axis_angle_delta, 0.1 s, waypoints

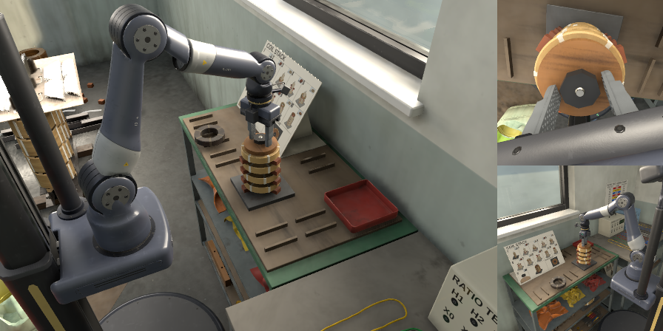R 499 88 212, -1 0 -100, 42 -91 -1, 52. Base. Camera 119 -799 881, 28 73 -62, 92 -39 -4

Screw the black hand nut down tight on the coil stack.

position: 0.0 0.0 0.0; rotation: 0.01 -0.01 1.00 51.6
base: 0.0 0.0 0.0
